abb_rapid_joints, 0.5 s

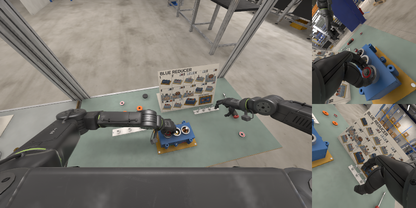R joints 62 91 -88 115 86 -29 -10, 419 -370 1041, 0 1 -100, 86 51 0, 49, tips 12 8 104, 20 70 106, 5 70 105, -8 33 55, -18 33 50. L joints 50 27 -89 120 41 -57 16, 316 -67 984, 1 1 -100, -20 98 0, 29, tips 13 -17 105, 20 -60 105, 6 -59 105, -8 -37 47, -18 -35 43. Torso joints 891. Base. Head 0 56. Camera 124 -2 1549, 56 0 -83, 0 -100 0
T_ROB_R: MoveAbsJ [62.3,91.4,-88.4,114.5,85.9,-29.4,-9.7], vmax, fine, tool0;
T_ROB_R: g_MoveTo 48.5;
T_ROB_R: Set_thumb [12.2,8.4,104.4];
T_ROB_R: Set_index [19.8,69.5,105.7];
T_ROB_R: Set_middle [5.1,69.5,104.9];
T_ROB_R: Set_ring [-8.0,33.4,55.5];
T_ROB_R: Set_little [-18.2,33.1,49.9];
T_ROB_L: MoveAbsJ [50.4,26.9,-89.3,119.5,40.9,-56.5,15.8], vmax, fine, tool0;
T_ROB_L: g_MoveTo 29.4;
T_ROB_L: Set_thumb [12.8,-17.5,104.6];
T_ROB_L: Set_index [20.3,-60.0,105.1];
T_ROB_L: Set_middle [5.5,-59.0,105.1];
T_ROB_L: Set_ring [-8.1,-36.5,46.9];
T_ROB_L: Set_little [-18.2,-35.0,42.6];
Set_torso [891.4];
Set_base [0.0,0.0,0.0];
Set_head [0.0,55.9];

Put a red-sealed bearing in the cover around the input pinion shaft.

T_ROB_R: g_MoveTo 48.3;
T_ROB_R: Set_thumb [12.1,8.1,104.4];
T_ROB_R: Set_index [19.8,69.3,105.7];
T_ROB_R: Set_middle [5.1,69.6,104.9];
T_ROB_R: Set_ring [-8.1,33.4,55.6];
T_ROB_R: Set_little [-18.0,33.1,49.4];
T_ROB_L: MoveAbsJ [50.1,26.9,-89.4,119.4,40.5,-56.4,15.8], vmax, fine, tool0;
T_ROB_L: g_MoveTo 15.1;
T_ROB_L: Set_thumb [12.7,-19.5,104.6];
T_ROB_L: Set_index [20.3,-59.0,105.1];
T_ROB_L: Set_middle [5.5,-58.0,105.1];
T_ROB_L: Set_ring [-8.2,-36.2,47.1];
T_ROB_L: Set_little [-17.9,-35.0,42.6];
Set_base [0.0,-0.1,0.0];
Set_head [-0.1,55.9];
